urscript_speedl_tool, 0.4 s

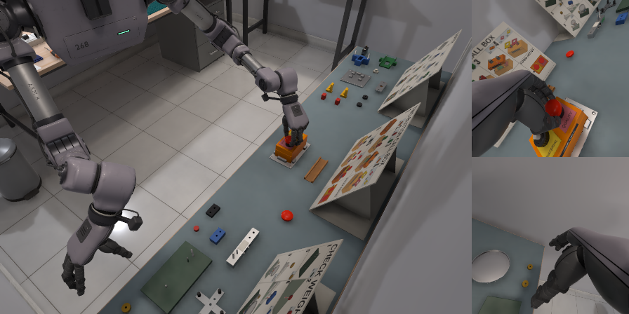R -311 681 298, 6 99 -10, -76 -2 -65, 96, tips 15 -12 123, 26 105 124, 5 106 125, -16 106 122, -40 102 103. L 185 823 860, -1 100 -2, -40 1 92, 31, tips 15 -23 124, 22 -69 125, 5 -69 125, -12 -43 55, -28 -40 50. Base. Camera 1720, -2 73 68, 100 2 0

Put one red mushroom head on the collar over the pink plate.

speedl(in_tool([0.000, 0.000, 0.000, 0.00, 0.00, 0.00]), a=5) # right
rq_move(0) # right
set_thumb([0.000, 0.000, 0.000]) # right
set_index([0.000, 0.000, 0.000]) # right
set_middle([0.000, 0.000, 0.000]) # right
set_ring([0.000, 0.000, 0.000]) # right
set_little([0.000, 0.000, 0.000]) # right
speedl(in_tool([-0.001, -0.001, -0.012, 0.00, 0.00, 0.00]), a=5) # left
rq_move(155) # left
set_thumb([-0.007, 0.091, 0.026]) # left
set_index([0.003, -0.051, 0.010]) # left
set_middle([0.000, -0.045, 0.014]) # left
set_ring([0.000, 0.000, 0.000]) # left
set_little([0.000, 0.000, 0.000]) # left
set_base([0.000, 0.000, 0.000])
